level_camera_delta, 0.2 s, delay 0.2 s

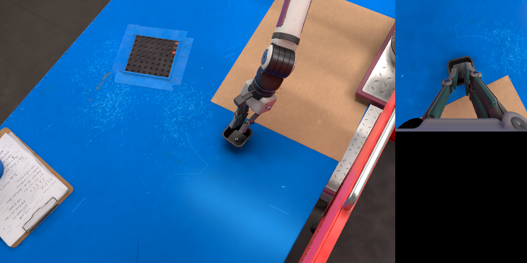R 62 1245 642, -36 90 -24, -57 -1 82, 14. Camera 1335, -4 89 45, 100 5 0

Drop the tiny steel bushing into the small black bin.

R512438507500500500538
